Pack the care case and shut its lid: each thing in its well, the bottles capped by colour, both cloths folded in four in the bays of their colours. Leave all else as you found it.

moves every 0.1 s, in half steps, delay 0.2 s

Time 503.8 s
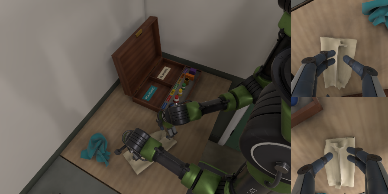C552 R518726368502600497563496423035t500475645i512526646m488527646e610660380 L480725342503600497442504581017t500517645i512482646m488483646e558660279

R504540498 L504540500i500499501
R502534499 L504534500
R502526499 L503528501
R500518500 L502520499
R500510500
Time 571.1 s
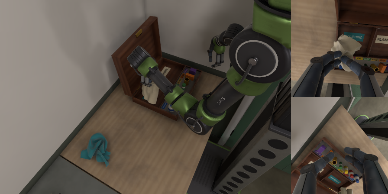C552 R588694458500600500535500406024t500478646i512520646m488520646e667639396 L498694424500600500550500587000t500512645i512497646m488497647e547658347

L536498567
L538500566
L536500567
L538500566
L536500567
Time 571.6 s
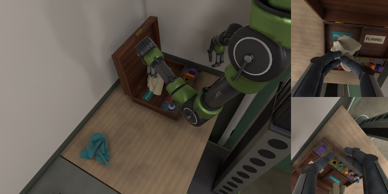C552 R588694458500600500535500406024t500478646i512520646m488520646e667639396 L506694439500600499550500587000t500512645i512497646m488497647e545656354

L537500564
L535500565
L538500566
L538498566
L538498566
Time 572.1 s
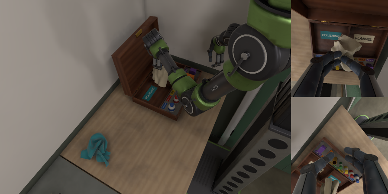C552 R588694458500600500535500406024t500478646i512520646m488520646e667639396 L513694452500600499550500587000t500512645i512497646m488497647e544653363

L536500567
L536500567
L536500567
L538498566
L536498567
